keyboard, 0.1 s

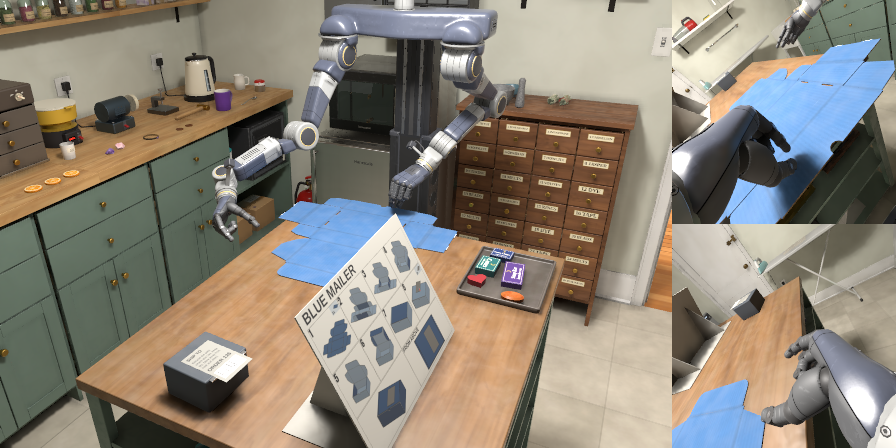R -274 738 1444, 72 37 -59, -65 7 -76, 52, tips 15 1 125, 15 93 126, 6 43 75, -10 40 66, -21 39 60. L 178 771 1676, -26 96 -9, 76 26 60, 2, tips 15 -34 124, 16 -59 125, 6 -44 74, -10 -40 66, -22 -39 60. Base. Camera 1685, -1 45 89, 100 2 0

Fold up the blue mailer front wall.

R> d8 f7 s4 L> d1 f7
